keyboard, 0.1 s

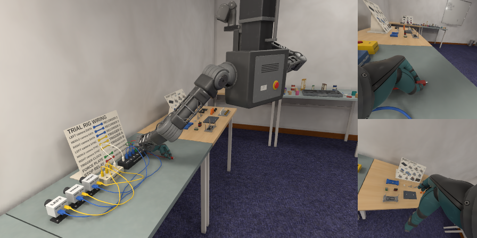R 431 129 1688, 0 100 0, -60 0 80, 96, tips 15 -12 123, 21 106 124, 4 106 125, -13 107 122. L -85 668 1282, 62 77 -19, -33 3 -94, 1, tips 17 -35 124, 16 -58 125, 7 -44 67, -10 -41 58. Base. Camera 681, -1 30 95, 100 4 0

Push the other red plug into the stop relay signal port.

L> d1 r13 w1 x1 thumb 0 3 1 index 0 -3 1 middle 0 0 -1
